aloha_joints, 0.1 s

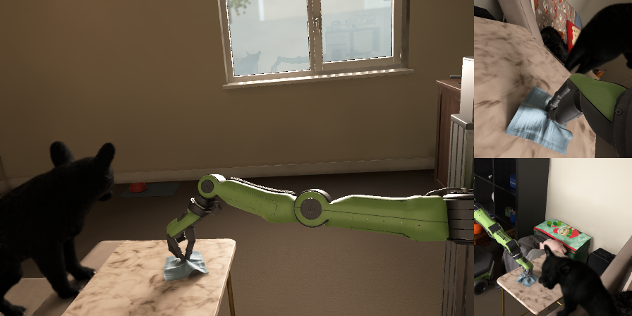R joints 111 101 19 -72 -36, -26 -876 633, 0 -3 -100, 31 -95 3, 0, tips 14 37 125, 23 49 125, 6 49 126, -10 44 55. Torso joints 236. Camera 953 -524 1221, -94 -16 -29, -14 99 -10
[1.945, 1.759, 0.338, -1.256, -0.625, 0.00, 0.014, 0.037, 0.125, 0.023, 0.049, 0.125, 0.006, 0.049, 0.126, -0.010, 0.044, 0.055, 0.236]

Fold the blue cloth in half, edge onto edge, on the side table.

[1.933, 1.756, 0.348, -1.268, -0.615, 0.00, 0.016, 0.054, 0.119, 0.021, 0.042, 0.123, 0.005, 0.041, 0.122, -0.010, 0.043, 0.056, 0.236]
